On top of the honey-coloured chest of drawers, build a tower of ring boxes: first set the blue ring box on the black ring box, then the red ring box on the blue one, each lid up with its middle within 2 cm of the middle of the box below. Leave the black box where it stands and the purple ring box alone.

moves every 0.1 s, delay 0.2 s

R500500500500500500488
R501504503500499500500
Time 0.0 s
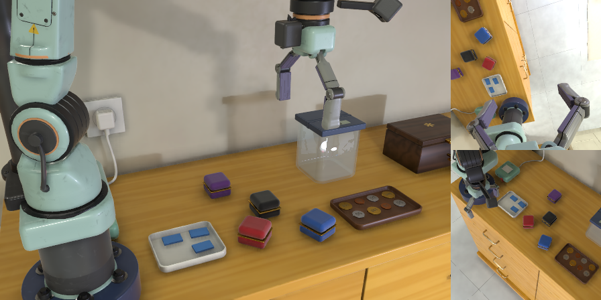C526 R523541368500600500538500408092e457475374

R504510508500498500500
R508521518500496501500
R513532529500494501500
R516541537500493500500
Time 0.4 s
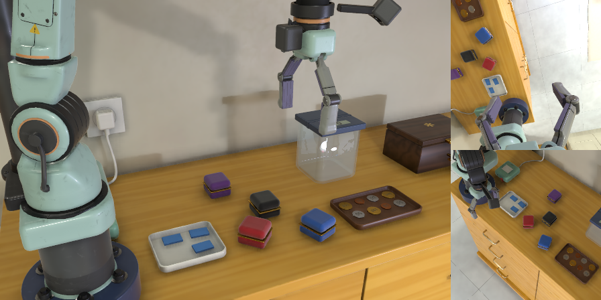C526 R524543370500600500539500408080e458476374

R517545541500493500500
R518547542500493499500
R518547542500493500500
R518548542500492500500
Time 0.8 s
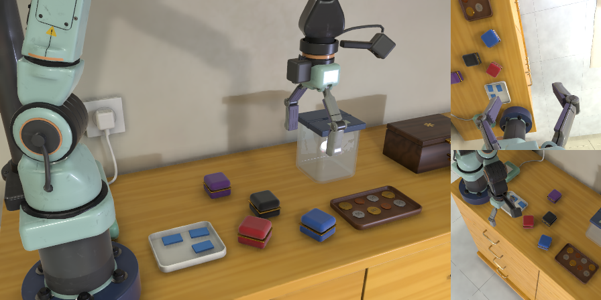C526 R528557382500600500546500411080e466478377

R518547542501492500500
R518548541501492499500
R518548541501492499500
R517549540500493499500
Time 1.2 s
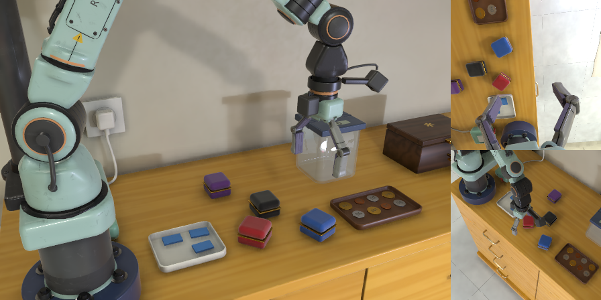C526 R534573396499600500554500416080e479483381

R517550539500493500500
R515550535500493500500
R513549531500492500500
R510541523500493499500
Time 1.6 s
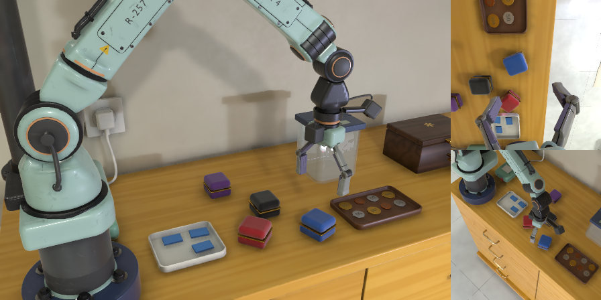C526 R540589409500600500561500421080e491493389

R507531514500493499500
R503519507
hold
hold
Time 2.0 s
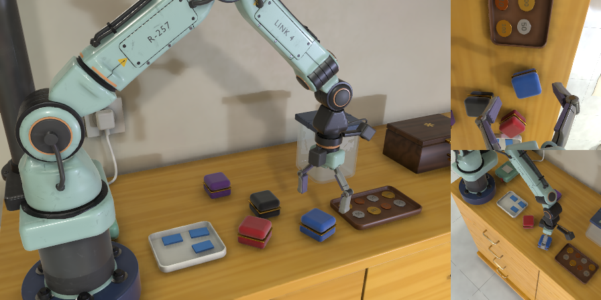C526 R543603417500600500568500426080e499504396

hold
R500501500
R500506498
R500513497
R500521496
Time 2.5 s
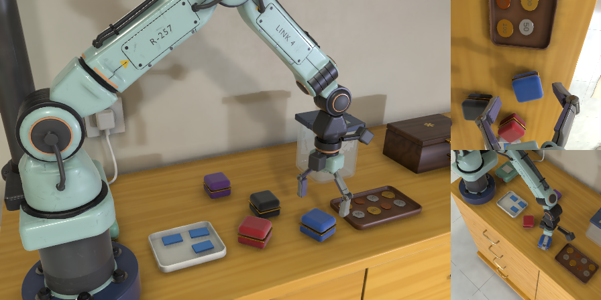C526 R543604417500600500568500427080e500506397

R500526497
R500523498
R500517499
R500509499
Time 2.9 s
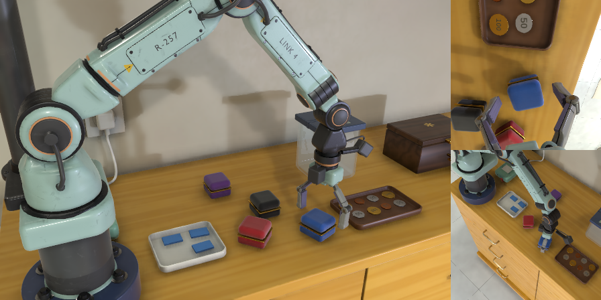C526 R543611416500600500568500427080e502509397

hold
hold
R500500500500500500460
hold
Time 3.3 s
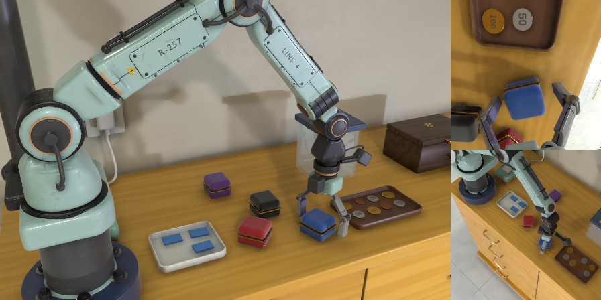C526 R543614416500600500568500427080e504512397

hold
R500501500
hold
R500501500
hold
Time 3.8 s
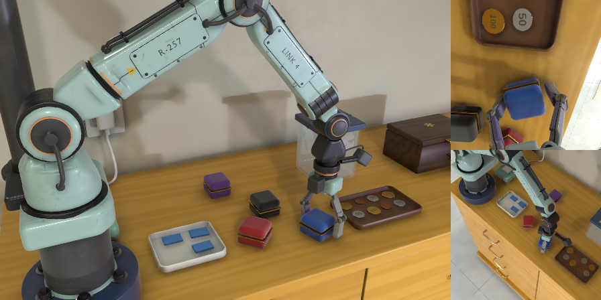C526 R543614416500600500568500427053e504512398

hold
R500493500500502500500
R498483502500505500500
R491467507500509500500
R481458515500512500500
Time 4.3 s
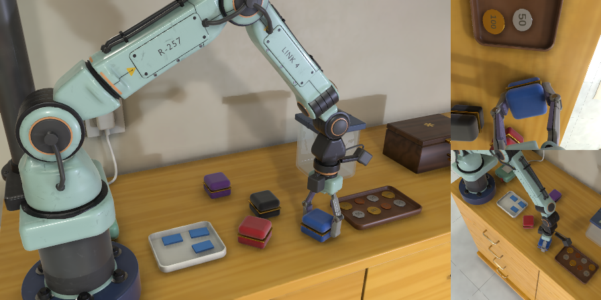C526 R543613416500600500568500426051e504512397

R468462526500513500500
R457474534500514500500
R453488538500514501500
R455496536500514501500
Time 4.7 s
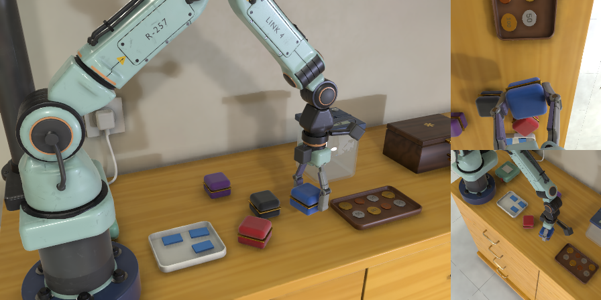C526 R536601422500600500557500418051e498502397

R465500528500513501500
R475501519500511500500
R486500510
hold
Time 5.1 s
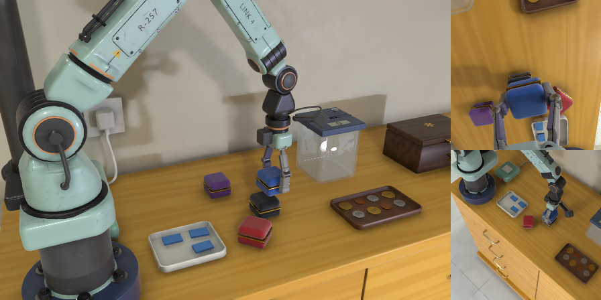C526 R521599432500600500543500410051e491498400

R499500501
hold
hold
R500500500
R500501500
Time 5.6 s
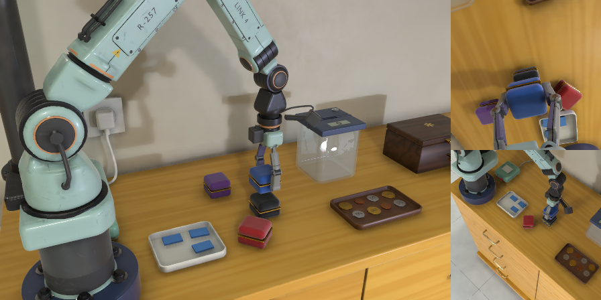C526 R519599434500600500540500408051e490497401

R499505499
R498510498
R498513498
R499512499
R500510499
R500507500
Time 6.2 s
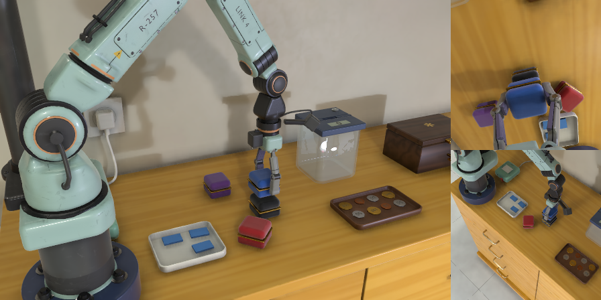C526 R518602434500600500540500408051e492499402

R500504500
hold
hold
R500501500500500500529
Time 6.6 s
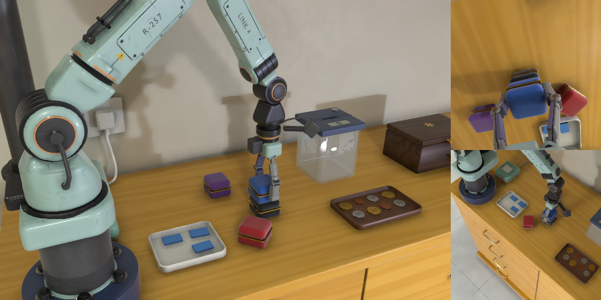C526 R518605433500600500540500408051e493500403

hold
hold
hold
hold
hold
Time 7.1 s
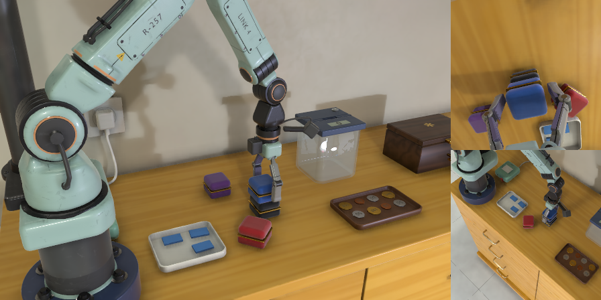C526 R518605433500600500540500408076e493500403

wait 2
R500495500
R500490499
R499481497500495500500
R498477493500489500500
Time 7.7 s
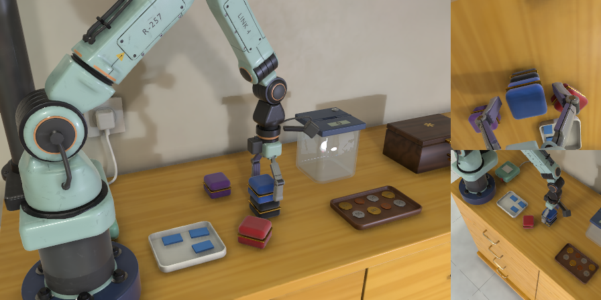C526 R518604433500600500540500408080e493500403

R495479485500483500500
R493487476500479500500
R491496469500477500500
R490501466500476500500
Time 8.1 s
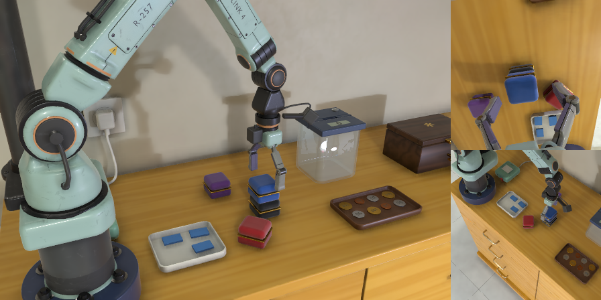C526 R518597430500600500551500414080e489495400

R490505466500476501500
R490509468500476501500
R491513472500476500500
R492516476500477500500
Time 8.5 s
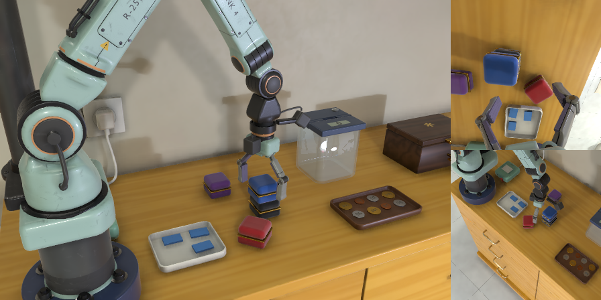C526 R515598419500600500573500432080e486491396

R495515483500479500500
R498512490500482500500
R499507496500488500500
hold
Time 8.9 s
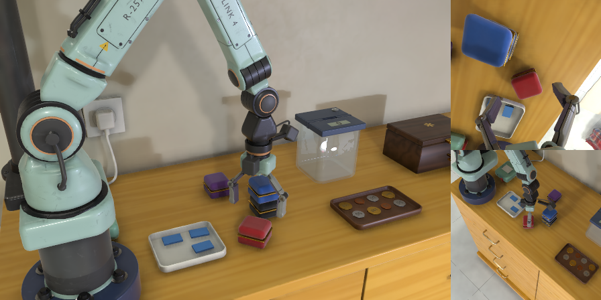C526 R512603411500600500588500453080e488492394

hold
R500500500
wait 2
R500507499
R499514499
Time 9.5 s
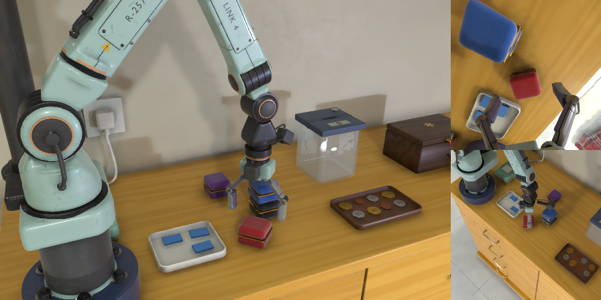C526 R512604411500600500592500460080e489493394

R498523499
R498526499
R499523500e516517503
R500516500
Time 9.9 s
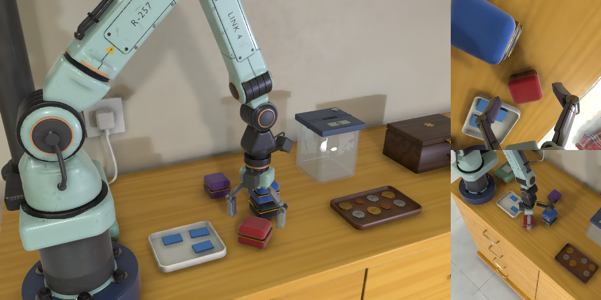C526 R512609411500600500592500460080e491495395

R500508500
hold
R500501500
R500501500500500500460
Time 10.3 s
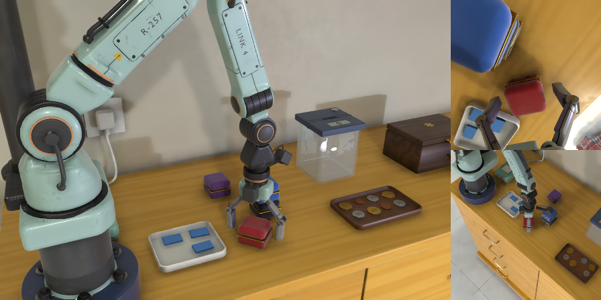C526 R512614410500600500592500460080e495500396

hold
hold
hold
hold
hold
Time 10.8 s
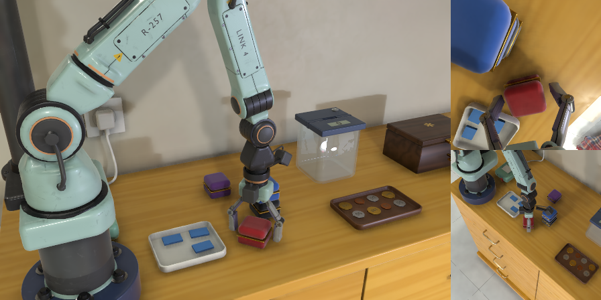C526 R512614410500600500592500460065e496500396

hold
hold
R500493500500504500500
R500483500500509500500
R500466500500516500500
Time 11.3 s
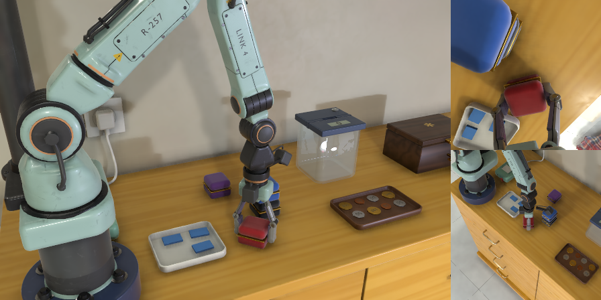C526 R512614410500600500592500460051e496500396

R501453501500521500500
R501444503500524500500
R502444509500524500500
R506457524500524500500
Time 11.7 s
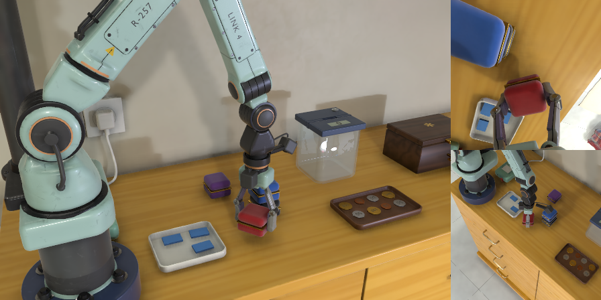C526 R512605410500600500585500447051e490493393

R511474540500524501500
R513490550500525501500
R513499550500525500500
R510503540500522500500
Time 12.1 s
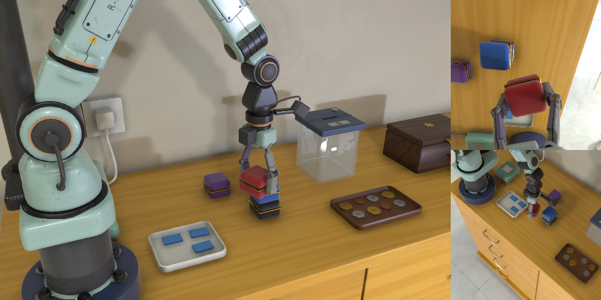C526 R513590417500600500567500425051e481486391

R507503528500519499500
R504502515500512500500
hold
R500500502500502500500
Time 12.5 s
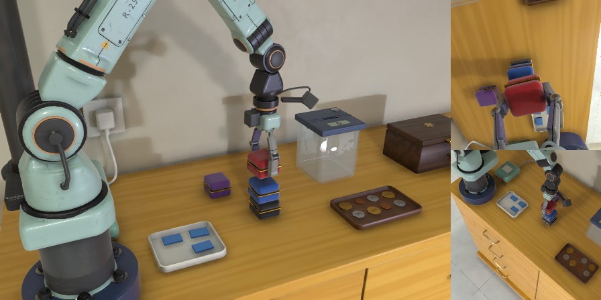C526 R517590431500600500544500410051e485491398

hold
hold
hold
R500505499
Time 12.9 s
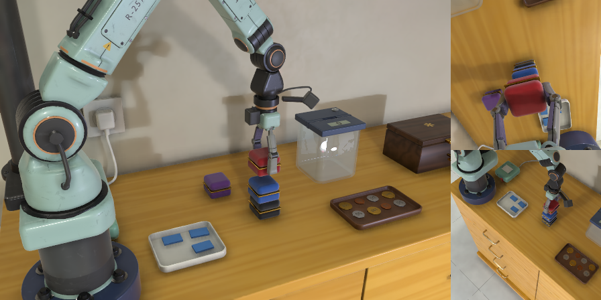C526 R517590433500600500539500408051e485492398

R500510499
R500514499
R500513500
R500510500
R500507500
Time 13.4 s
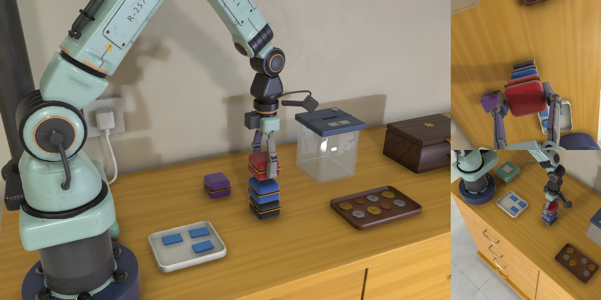C526 R517593433500600500539500408051e486493399

hold
hold
hold
R500501500500500500529
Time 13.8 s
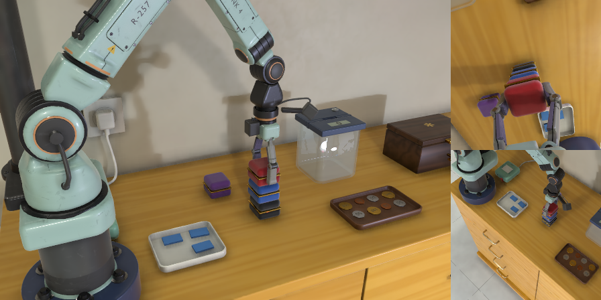C526 R517595433500600500539500408051e488494400

hold
hold
hold
hold
hold
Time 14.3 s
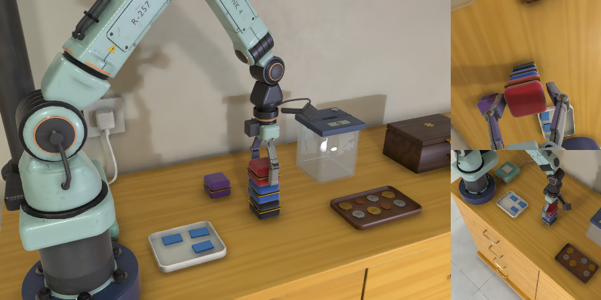C526 R517596433500600500539500408073e488494400

R500496500
R500490500
R500479500
R500467500
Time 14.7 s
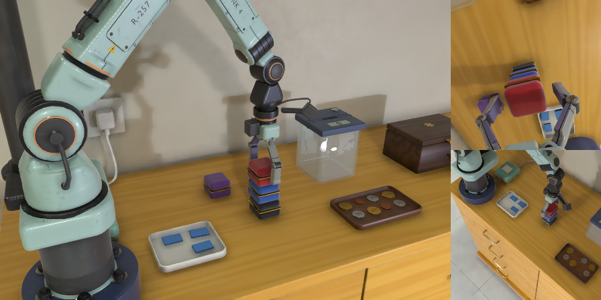C526 R517595433500600500539500408080e488494400

R500458500
R500455500
R500461500
R500471500
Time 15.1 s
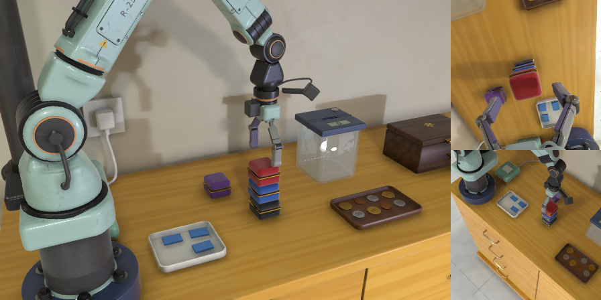C526 R517584433500600500539500408080e483490397

R500482500
hold
hold
hold
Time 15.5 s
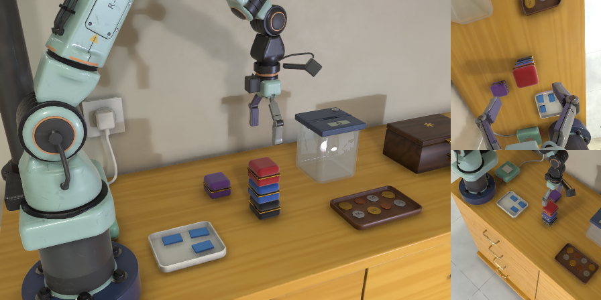C526 R517575433500600500539500408080e478485394

hold
hold
hold
hold
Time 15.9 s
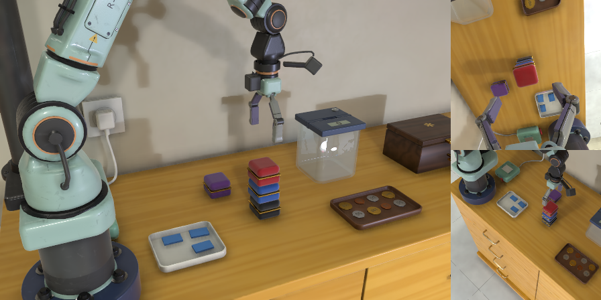C526 R517574433500600500539500408080e478485394

hold
hold
hold
hold
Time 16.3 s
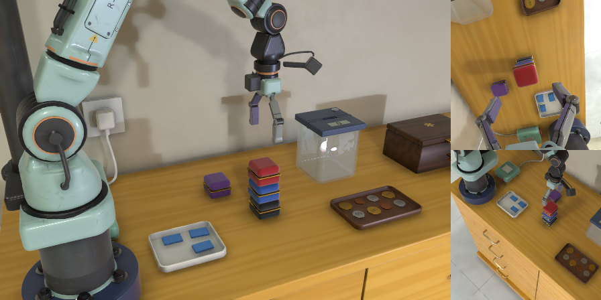C526 R517574433500600500539500408080e478485394

hold
hold
hold
hold
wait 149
done
